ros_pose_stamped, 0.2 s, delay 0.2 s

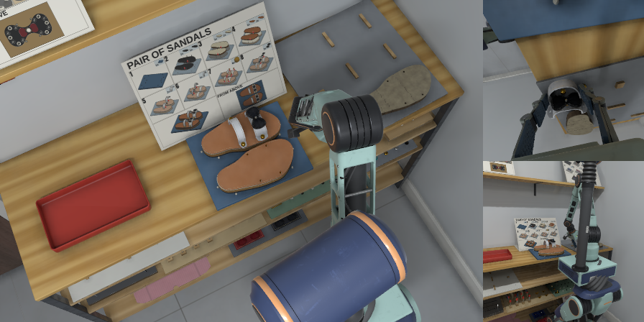R 403 -218 35, 4 -49 -87, 100 8 0, 71. Base. Camera -124 277 1428, 38 -13 -92, -44 -90 -5
pose: {position: {x: 0.4028, y: -0.2176, z: 0.0354}, orientation: {x: 0.655, y: 0.710, z: -0.174, w: 0.189}}
gripper: {position: 0.0708}
base: {forward: 0.0000, left: 0.0000, turn_left: 0.000}

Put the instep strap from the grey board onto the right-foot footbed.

pose: {position: {x: 0.4023, y: -0.2142, z: 0.0398}, orientation: {x: 0.656, y: 0.710, z: -0.173, w: 0.189}}
gripper: {position: 0.0650}
